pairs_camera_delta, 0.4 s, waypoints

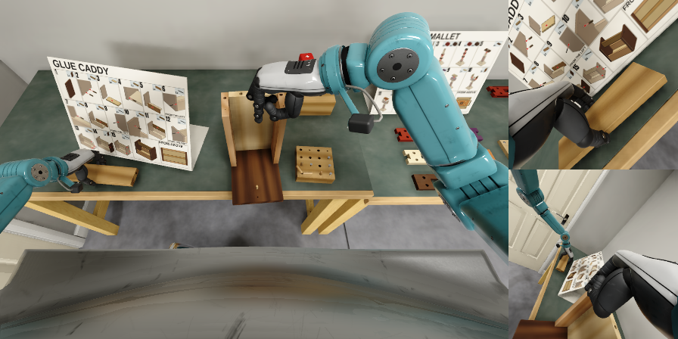R 12 -98 414, -34 41 85, -88 -45 -13, 0, tips 21 44 80, 18 48 124, 6 44 75. L -512 11 721, -11 46 88, -10 88 -47, 53, tips 14 -12 124, 20 -80 125, 5 -80 125. Base. Head 0 62. Camera 1473, 0 -47 -88

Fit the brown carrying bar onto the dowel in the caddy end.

R: position x=+0 y=+0 z=+0 thumb thumb_x=+0 thumb_y=+0 thumb_z=+0 index index_x=+0 index_y=+0 index_z=+0 middle middle_x=+0 middle_y=+0 middle_z=+0 | L: position x=+2 y=-3 z=-7 rotation rx=+0.0 ry=+0.9 rz=-0.5 grip=-15 thumb thumb_x=+4 thumb_y=-50 thumb_z=-18 index index_x=+0 index_y=+34 index_z=-10 middle middle_x=+0 middle_y=+20 middle_z=-5 | base forward=+0 left=+0 turn_left=+0.0
